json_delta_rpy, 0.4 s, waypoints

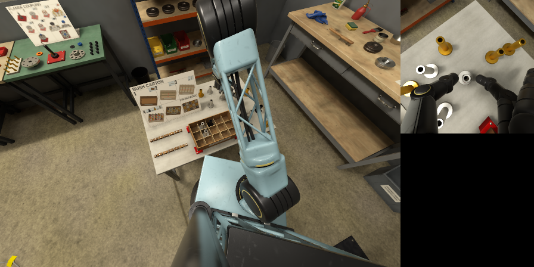R 762 201 100, 45 -13 -88, -18 -98 5, 38, tips 0 -32 176, 30 125 157, 0 30 178, -30 125 156. Base. Head 13 65. Camera 0 217 887, 42 9 -90, 22 -98 0

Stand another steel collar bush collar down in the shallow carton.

{"arm": {"position": {"x": -2.9, "y": 0.7, "z": -28.9}, "grip": 0.26, "thumb": {"thumb_x": 0.0, "thumb_y": -1.1, "thumb_z": 0.2}, "index": {"index_x": 0.0, "index_y": -0.1, "index_z": 0.1}, "middle": {"middle_x": 0.0, "middle_y": 0.9, "middle_z": 0.1}, "ring": {"ring_x": 0.0, "ring_y": 0.4, "ring_z": -0.4}}, "base": {"forward": 0.2, "left": 0.0, "turn_left": 0.0}}
